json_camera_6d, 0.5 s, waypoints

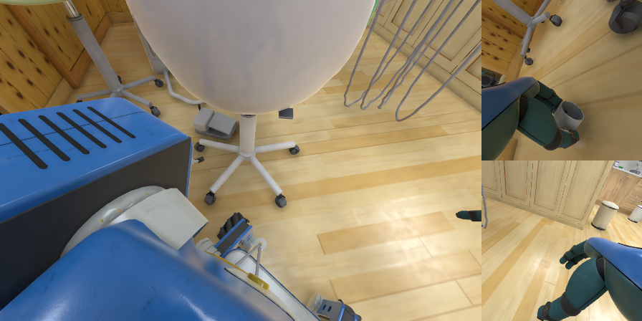R 455 98 351, 0 20 98, 100 -1 1, 80, tips 15 -1 124, 21 94 125, 4 95 125. L -301 67 867, -15 69 70, 72 57 -40, 33, tips 16 -20 124, 21 -67 125, 4 -69 125. Base. Head 41 54. Camera 787, 0 -58 -81
{"right": {"position": [0.455, 0.098, 0.351], "rotation": [-0.015, -0.980, 0.199, 1.000, -0.014, 0.005], "gripper": 0.080, "thumb": [0.015, -0.001, 0.124], "index": [0.021, 0.094, 0.125], "middle": [0.004, 0.095, 0.125]}, "left": {"position": [-0.301, 0.067, 0.867], "rotation": [0.679, -0.444, 0.585, 0.718, 0.568, -0.402], "gripper": 0.033, "thumb": [0.016, -0.020, 0.124], "index": [0.021, -0.067, 0.125], "middle": [0.004, -0.069, 0.125]}, "base": [0.000, 0.000, 0.000], "head": [0.720, 0.950]}

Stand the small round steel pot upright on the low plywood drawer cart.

{"right": {"position": [0.455, 0.098, 0.351], "rotation": [-0.015, -0.980, 0.199, 1.000, -0.014, 0.006], "gripper": 0.080, "thumb": [0.015, -0.001, 0.124], "index": [0.021, 0.095, 0.125], "middle": [0.004, 0.094, 0.125]}, "left": {"position": [-0.307, 0.015, 0.815], "rotation": [0.680, -0.662, 0.316, 0.729, 0.562, -0.391], "gripper": 0.018, "thumb": [0.016, -0.034, 0.122], "index": [0.020, -0.060, 0.123], "middle": [0.004, -0.064, 0.124]}, "base": [0.000, 0.000, 0.000], "head": [0.719, 0.950]}
